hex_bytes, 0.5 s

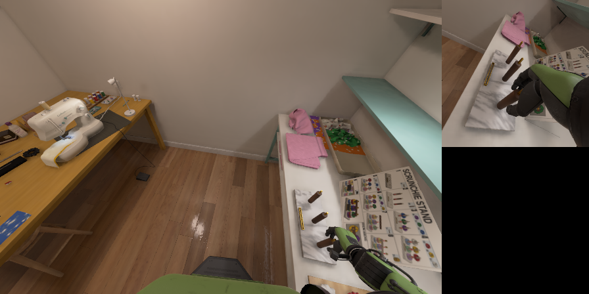R 452 718 115, 0 100 0, 46 0 89, 39, tips 15 20 125, 24 74 126, 6 74 125, -10 41 66. Base. Head 5 48. Camera 1589, 0 74 67, 100 0 0

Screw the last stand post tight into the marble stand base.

8028037E77F580B389983800800800800800800800800800800800800800800800800800
